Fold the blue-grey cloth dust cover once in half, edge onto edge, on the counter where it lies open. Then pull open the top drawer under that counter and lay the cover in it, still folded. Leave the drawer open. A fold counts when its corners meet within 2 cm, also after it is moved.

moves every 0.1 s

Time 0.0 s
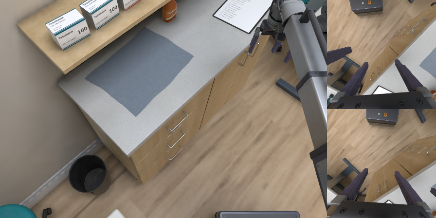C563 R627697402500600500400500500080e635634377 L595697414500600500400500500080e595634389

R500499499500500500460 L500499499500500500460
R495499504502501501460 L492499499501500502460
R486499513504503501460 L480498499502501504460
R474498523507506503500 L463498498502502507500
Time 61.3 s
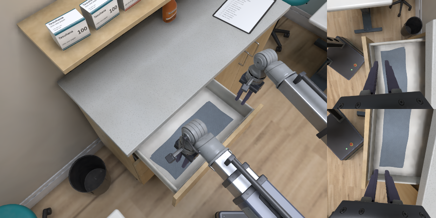C563 R578735379488599488429500571019e598673365 L513735312488599489430500571019e536673300

hold
hold
hold
hold
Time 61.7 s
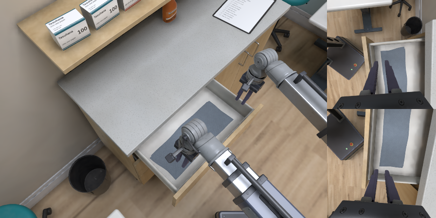C563 R578735379488599488429500571019e599673365 L513735313489599489430500571019e536673300

hold
hold
hold
hold
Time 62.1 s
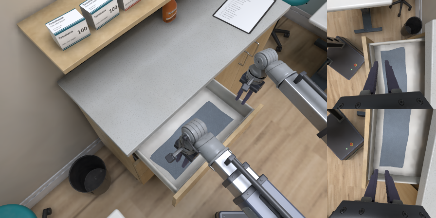C563 R578735379488599488429500571019e599673365 L513735313488599489430500571019e536673300

hold
hold
hold
hold
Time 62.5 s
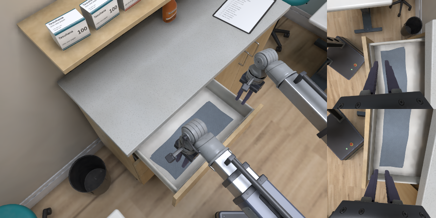C563 R578735379488599488429500571019e599673365 L513735313488599489430500571019e536673300

done
